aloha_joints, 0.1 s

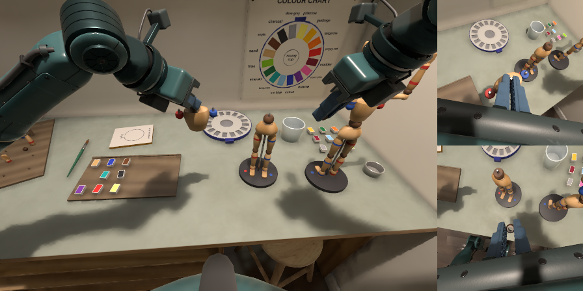R joints 85 54 -52 120 88 -102 38, 433 -202 313, 38 18 -91, 42 -91 0, 14. L joints 78 35 -54 120 64 -87 40, 481 53 307, 58 -41 -71, -58 -82 0, 4. Torso joints 373. Base. Head 0 41. Camera 114 0 509, 75 0 -66, 0 -100 0
[1.357, 0.609, -0.946, 2.089, 1.117, -1.512, 0.701, 0.04, 1.481, 0.943, -0.903, 2.094, 1.542, -1.778, 0.663, 0.12, 0.373, 0.000, 0.000, 0.000, -0.002, 0.720]

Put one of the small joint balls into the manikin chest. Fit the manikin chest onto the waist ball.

[1.385, 0.520, -0.968, 2.012, 1.112, -1.494, 0.655, 0.00, 1.494, 0.935, -0.892, 2.064, 1.560, -1.786, 0.613, 0.00, 0.373, 0.000, 0.000, 0.000, -0.001, 0.720]
